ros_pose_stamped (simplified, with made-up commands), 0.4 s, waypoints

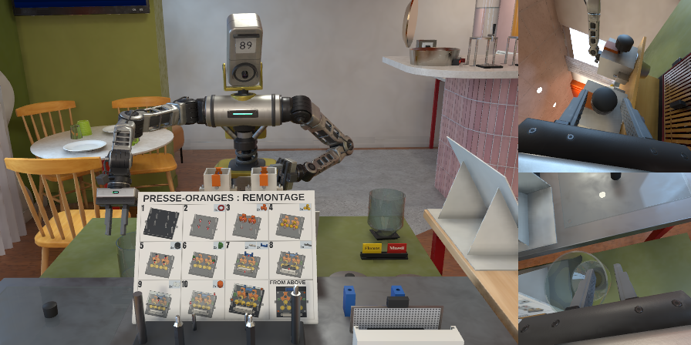R 697 -332 190, 53 0 -85, 0 -100 0, 31. L 286 89 207, 64 -75 13, 0 -17 -99, 55. Base. Camera 1909 116 762, -95 -3 -31, -3 100 -2
right_pose: {position: {x: 0.6969, y: -0.3317, z: 0.1897}, orientation: {x: 0.961, y: 0.001, z: 0.276, w: 0.000}}
right_gripper: {position: 0.0312}
left_pose: {position: {x: 0.2862, y: 0.0895, z: 0.2070}, orientation: {x: -0.262, y: 0.604, z: -0.719, w: 0.220}}
left_gripper: {position: 0.0549}
base: {forward: 0.0000, left: 0.0000, turn_left: 0.000}

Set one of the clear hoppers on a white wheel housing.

right_pose: {position: {x: 0.6971, y: -0.3310, z: 0.1396}, orientation: {x: 0.961, y: -0.003, z: 0.276, w: 0.001}}
left_pose: {position: {x: 0.2565, y: 0.0899, z: 0.2070}, orientation: {x: -0.262, y: 0.604, z: -0.720, w: 0.220}}
base: {forward: 0.0001, left: 0.0000, turn_left: 0.000}
